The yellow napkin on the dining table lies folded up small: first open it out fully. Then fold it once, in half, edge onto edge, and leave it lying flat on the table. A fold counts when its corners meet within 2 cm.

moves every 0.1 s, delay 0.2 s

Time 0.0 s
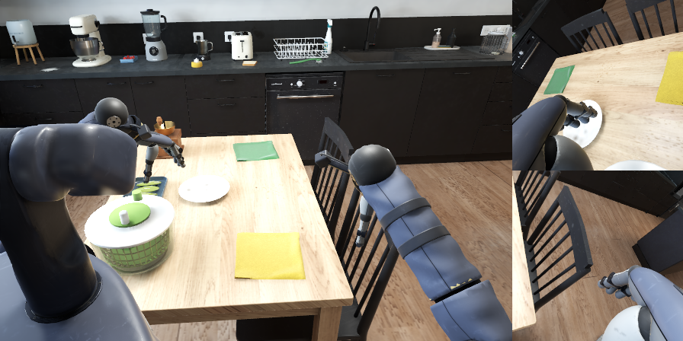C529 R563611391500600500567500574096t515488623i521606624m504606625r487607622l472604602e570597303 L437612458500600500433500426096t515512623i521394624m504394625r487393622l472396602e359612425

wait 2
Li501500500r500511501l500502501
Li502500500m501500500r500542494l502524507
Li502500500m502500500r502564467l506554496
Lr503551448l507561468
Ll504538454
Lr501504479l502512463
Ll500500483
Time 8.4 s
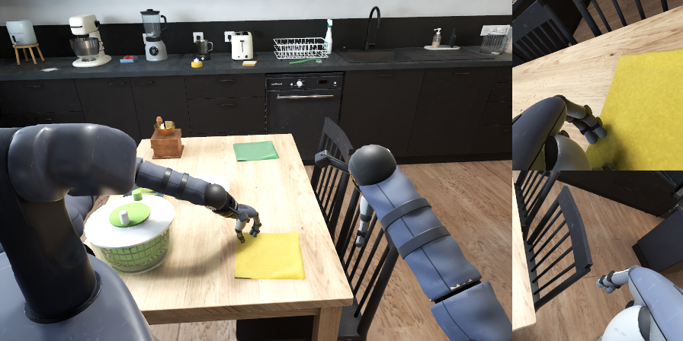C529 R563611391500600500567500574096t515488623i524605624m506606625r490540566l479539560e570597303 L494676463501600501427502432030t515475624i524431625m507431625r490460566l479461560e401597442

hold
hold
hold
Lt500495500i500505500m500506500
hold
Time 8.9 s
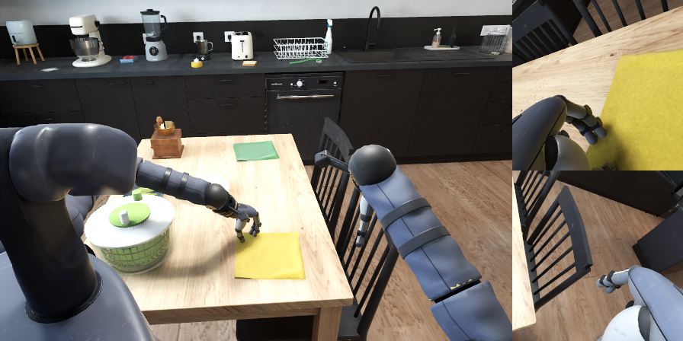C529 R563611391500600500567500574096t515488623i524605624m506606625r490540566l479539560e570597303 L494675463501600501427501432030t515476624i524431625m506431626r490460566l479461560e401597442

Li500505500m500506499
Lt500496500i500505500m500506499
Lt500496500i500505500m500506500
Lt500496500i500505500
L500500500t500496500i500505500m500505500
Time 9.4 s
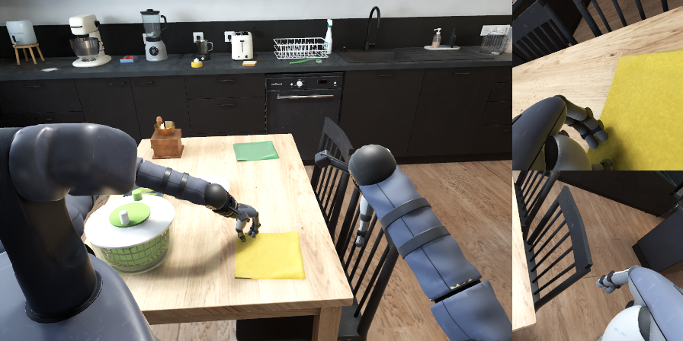C529 R563611391500600500567500574096t515488623i524605624m506606625r490540566l479539560e570597303 L494675463501600501427501432019t515471624i524437625m506438625r490460566l479461560e401597442

Lt500496500i500505500m500505500
Lt500496500i500506500m500505500
Lt500495500i500506500m500505500
Lt500495500i500506500m500505500
Lt500495500i500506499m500505500
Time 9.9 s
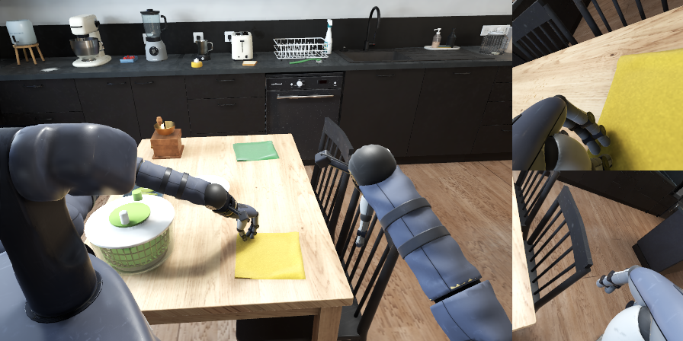C529 R563611391500600500567500574096t515488623i524605624m506606625r490540566l479539560e570597303 L494675463501600501427501432005t515465624i524444626m506446626r490460566l479461560e401597442

Lt500495500i500506499m500505500
Lt500495500
Lt500493499
Lt500493499
Lt500494498i498503499m500503498
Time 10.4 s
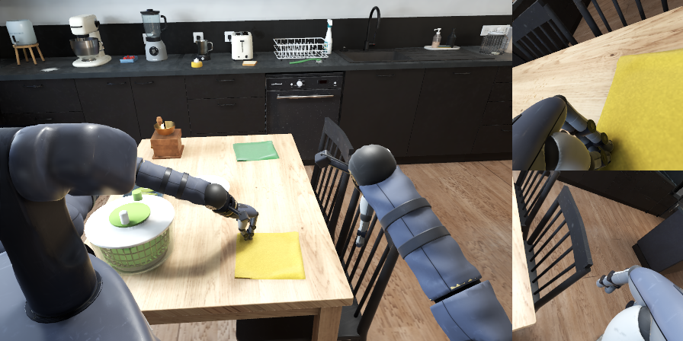C529 R563611391500600500567500574096t515488623i524605624m506606625r490540566l479539560e570597303 L494675463501600501427501432000t515460625i525452625m506452626r490460566l479461560e401597442

Lt501490496i498505498m500505497r500500498l500500498
Lt501486494i497507497m499507495r500500497
Lm499506496l501500497
Lr500500497
Lr500500497l501499498
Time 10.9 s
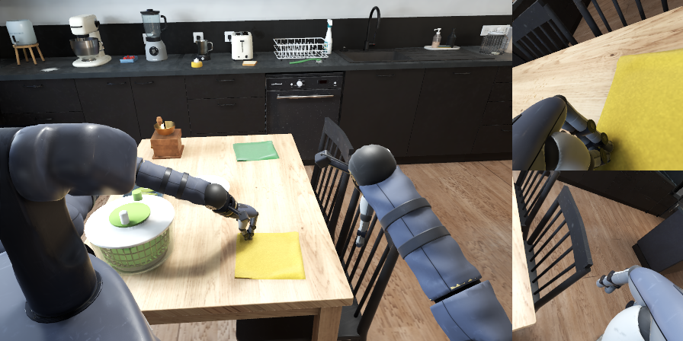C529 R563611391500600500567500574096t515488623i524605624m506606625r490540566l479539560e570597303 L494675463501600501427501432000t515459625i524452625m506453626r490460565l479461559e401597442

Ll500500498
Lr500500497l500500498
Ll500500498
Lr500500497l500499498
Lr500499497l500499498
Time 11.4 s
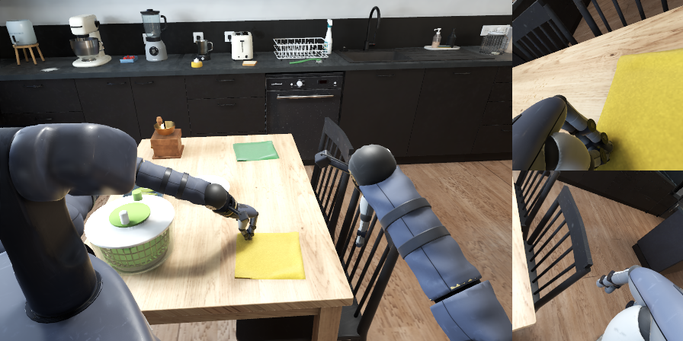C529 R563611391500600500567500574096t515488623i524605624m506606625r490540566l479539560e570597303 L494675463501600501427501432000t515458624i524452625m506453625r491460561l479460555e401597442

Lt501490497i498504499m500503498r500500499l500500499
L500499500t500501499i500494501m501492500r500500502l500500502
Lt500514500i501484501m501484501r499501507l501501506
Lt500516500i500481500m501482501r499500505l500501506
Lt500516500i500483499m500484500r500500504l500500503
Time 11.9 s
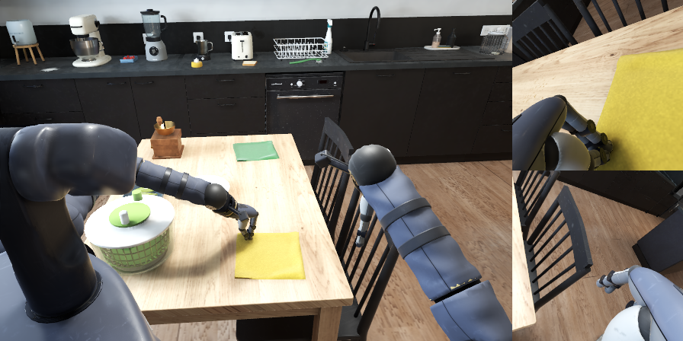C529 R563611391500600500567500574096t515488623i524605624m506606625r490540566l479539560e570597303 L494675463501600501427501432000t515458625i524451625m506451625r491460558l479460553e401597442

Li499489499r500500502l500500502
Lr500500502
hold
hold
hold
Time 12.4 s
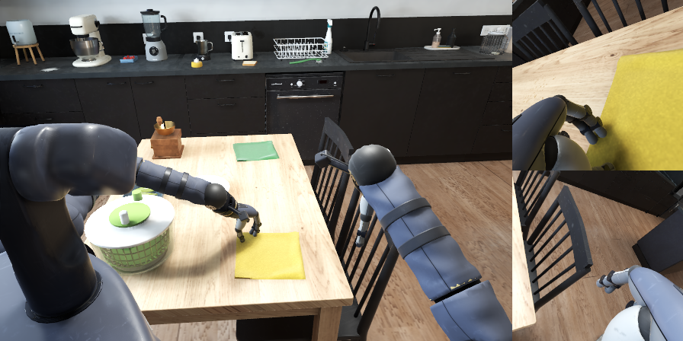C529 R563611391500600500567500574096t515488623i524605624m506606625r490540566l479539560e570597303 L494675463501600501427501432031t515476624i524430625m507430625r490460565l479461559e401597442

hold
hold
L500501500
hold
hold
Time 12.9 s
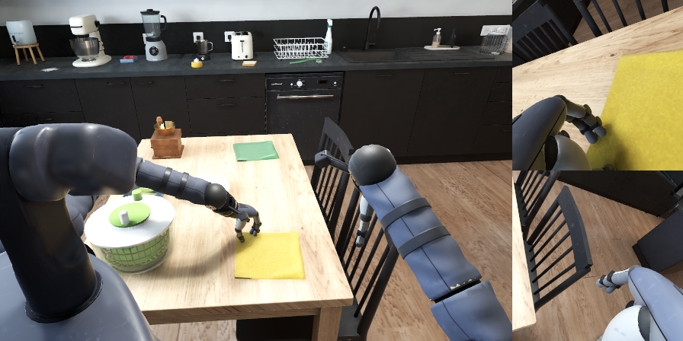C529 R563611391500600500567500574096t515488623i524605624m506606625r490540566l479539560e570597303 L494675463501600501427501432032t515477624i523429625m507430625r490460566l479461559e401597442

hold
Lt500495500i500504500m500505500
hold
Li500504500m500505500
Lt500496500i500505500m500505500
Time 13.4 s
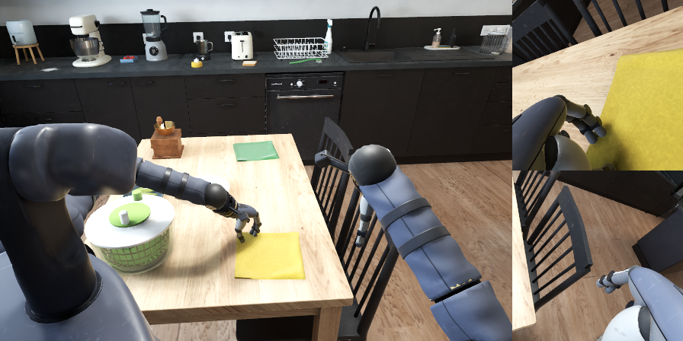C529 R563611391500600500567500574096t515488623i524605624m506606625r490540566l479539560e570597303 L494675463501600501427501432031t515476624i523430625m507431625r490460566l479461559e401597442

Lm500505500
Lt500496500i500505500m500505500
Lt500496500i500505500m500505500
Li500505500m500505500
Lt499496500i500505500m500505500
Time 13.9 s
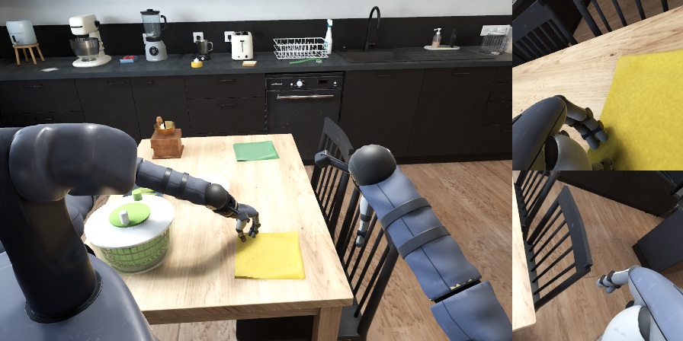C529 R563611391500600500567500574096t515488623i524605624m506606625r490540566l479539560e570597303 L494675463501600501427501432017t515470624i523437625m507439625r490460566l479461559e401597442

Lt499496500i500505500m500505500
Lt500496500i500505500m500506500
Lt500495500i500505500m500506500
Lt500495500i500506500m500506500
Lt500495500i500506499
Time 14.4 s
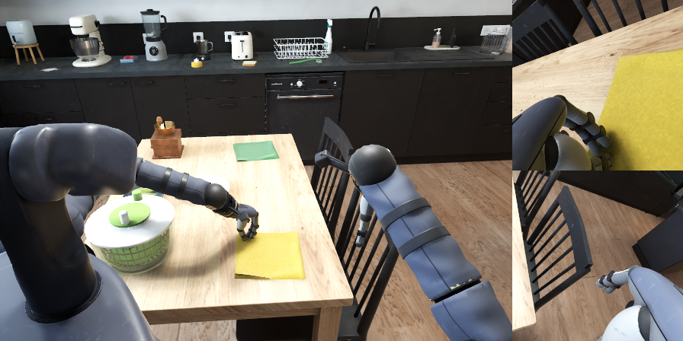C529 R563611391500600500567500574096t515488623i524605624m506606625r490540566l479539560e570597303 L494675463501600501427501432004t515464624i524445626m507447626r490460566l479461559e401597442

Lt500495500i500506499
Lt500494500m499502499
Lt500493499
Lt500493499
Lt501493497i499503499m500504498
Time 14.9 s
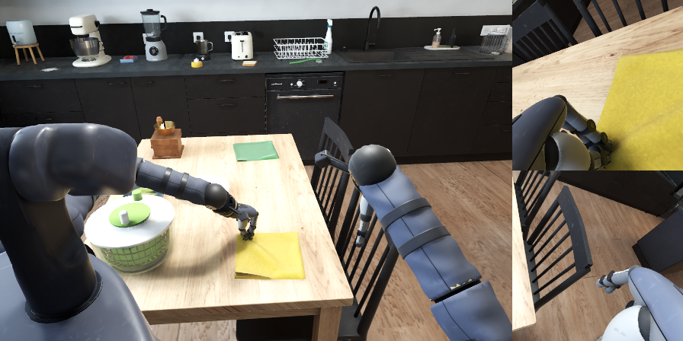C529 R563611391500600500567500574096t515488623i524605624m506606625r490540566l479539560e570597303 L494675463501600501427501432000t515460625i524452625m507452626r490460566l479461559e401597442

Lt501489496i498505498m500506497r500499498l500500498
Lt501486494i497506497m499508496r500500497
Ll501500497
Lr500500497
Lr500500497l501499498
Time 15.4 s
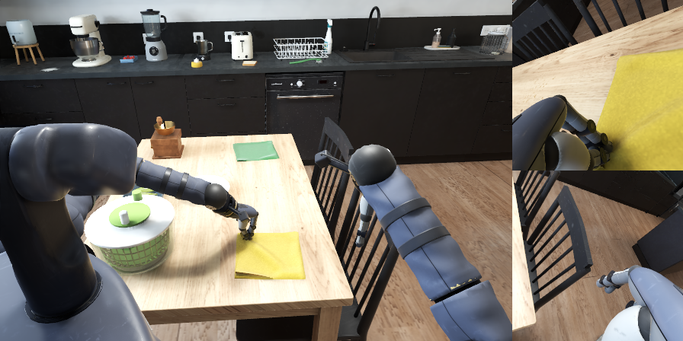C529 R563611391500600500567500574096t515488623i524605624m506606625r490540566l479539560e570597303 L494675463501600501427501432000t515458625i524453625m507453626r490459564l478461558e401597442

Ll500500498
Lr500500497l500500498
Ll500500498
Lr500499497l500499498
Ll500499498
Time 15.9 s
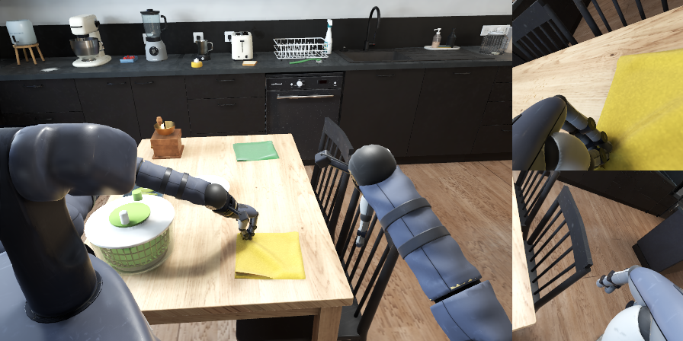C529 R563611391500600500567500574096t515488623i524605624m506606625r490540566l479539560e570597303 L494675463501600501427501432000t515457624i523452625m506453625r490460560l479460555e401597442

L500498500l500499498
L501493499r500499499
L502487498l500499499
L502482497r500499499
L503479497r499499499
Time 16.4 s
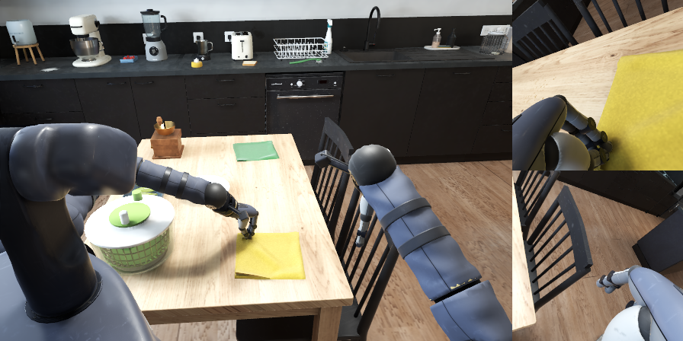C529 R563611391500600500567500574096t515488623i524605624m506606625r490540566l479539560e570597303 L494674463501600501427501432000t515457624i523452625m506453625r490459557l478459552e401596442

L503478497r499499499
L503482497t500495499i500501500m500499499r500499501l501501501
Lr500501503l501501503
Lr500501504l501502504
Lt500499499i499500499m501499499r500501504l500501504
